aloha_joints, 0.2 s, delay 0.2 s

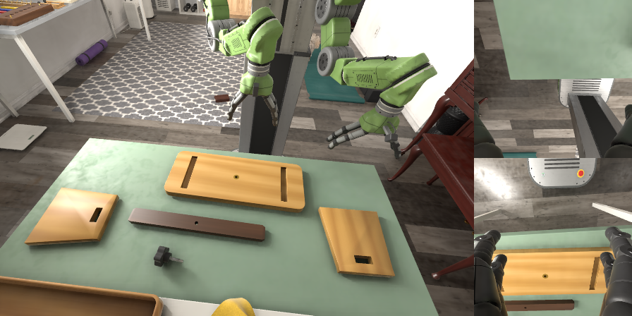R joints -30 -55 85 87 110 159 50, 311 -64 139, 0 0 -100, 0 100 0, 126, tips 18 -74 147, 18 74 147, -18 74 147, -18 -74 147. L joints 18 -39 64 90 66 -155 138, 357 289 89, 0 0 -100, 0 -100 0, 126, tips 18 101 127, 18 -101 130, -18 -101 130, -18 101 130. Torso joints 724. Base. Camera 893 -55 572, -67 -6 -74, -13 99 4
[0.318, -0.674, 1.119, 1.571, 1.154, -2.707, 2.407, 1.00, 0.018, 0.101, 0.127, 0.018, -0.101, 0.130, -0.018, -0.101, 0.130, -0.018, 0.101, 0.130, -0.523, -0.960, 1.482, 1.516, 1.923, 2.778, 0.875, 1.00, 0.018, -0.074, 0.147, 0.018, 0.074, 0.147, -0.018, 0.074, 0.147, -0.018, -0.074, 0.147, 0.724, 0.000, 0.000, 0.000]

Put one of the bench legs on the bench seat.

[0.303, -0.634, 1.108, 1.546, 1.168, -2.723, 2.325, 1.00, 0.018, 0.101, 0.127, 0.018, -0.102, 0.128, -0.018, -0.102, 0.128, -0.018, 0.102, 0.128, -0.523, -0.959, 1.481, 1.515, 1.924, 2.778, 0.876, 1.00, 0.018, -0.074, 0.147, 0.018, 0.074, 0.147, -0.018, 0.074, 0.147, -0.018, -0.074, 0.147, 0.724, 0.000, 0.000, 0.000]
